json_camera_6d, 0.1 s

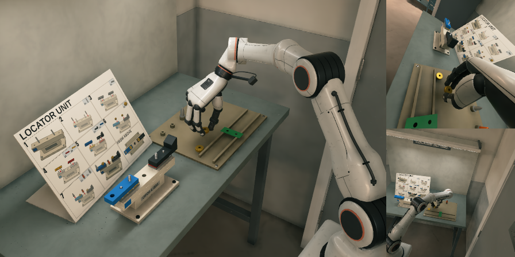R 41 -2 1424, -1 81 58, -87 28 -41, 20, tips 22 42 176, 34 83 178, 9 84 178, -14 57 86, -30 57 78. Camera 882, 0 -81 -58
{"arm": {"position": [0.041, -0.002, 1.424], "rotation": [0.495, 0.510, -0.703, -0.869, 0.282, -0.406], "gripper": 0.020, "thumb": [0.022, 0.042, 0.176], "index": [0.034, 0.083, 0.178], "middle": [0.009, 0.084, 0.178], "ring": [-0.014, 0.057, 0.086], "little": [-0.030, 0.057, 0.078]}}

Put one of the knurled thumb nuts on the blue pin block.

{"arm": {"position": [0.041, -0.002, 1.424], "rotation": [0.495, 0.508, -0.705, -0.869, 0.283, -0.406], "gripper": 0.005, "thumb": [0.023, 0.062, 0.171], "index": [0.032, 0.072, 0.175], "middle": [0.009, 0.073, 0.174], "ring": [-0.014, 0.058, 0.082], "little": [-0.030, 0.058, 0.076]}}
